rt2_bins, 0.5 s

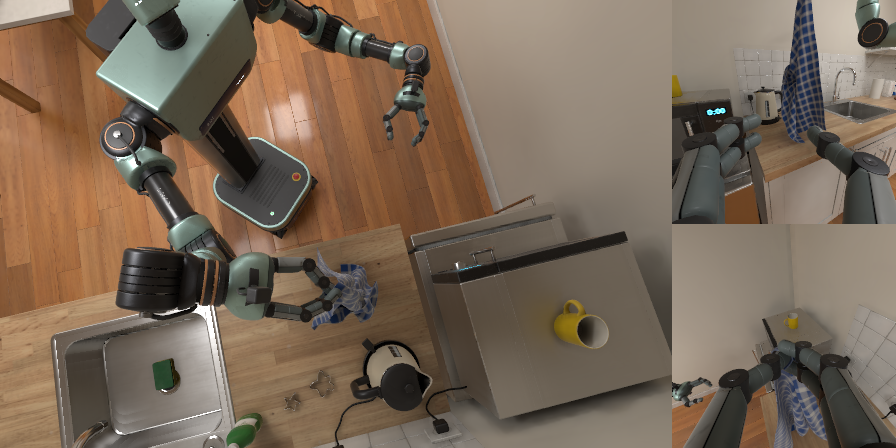R 623 -277 684, 82 42 -40, 43 -90 -7, 0, tips 0 -1 145, 12 2 146, -12 4 147. L 575 182 269, 34 -94 -1, -94 -33 -7, 50, tips 0 34 145, 12 -33 147, -12 -33 147. Camera 627 -266 1225, -9 14 -99, 85 52 0

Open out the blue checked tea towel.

0 140 160 178 120 139 126 255 128 128 128 128 128 128 128 128 128 128 128 128 128 128 128 153 128 128 128 128 128 128 128 128 128
